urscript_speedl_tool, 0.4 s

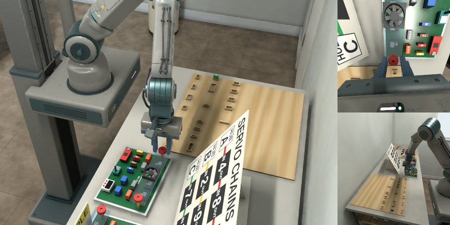R -17 920 855, 0 100 0, -97 0 24, 30. Base. Camera 1835, 0 67 74, 100 0 0

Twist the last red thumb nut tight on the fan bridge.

speedl(in_tool([0.000, 0.000, 0.001, 0.00, 0.00, -2.24]), a=5)
rq_move(185)
set_base([0.000, 0.000, 0.000])
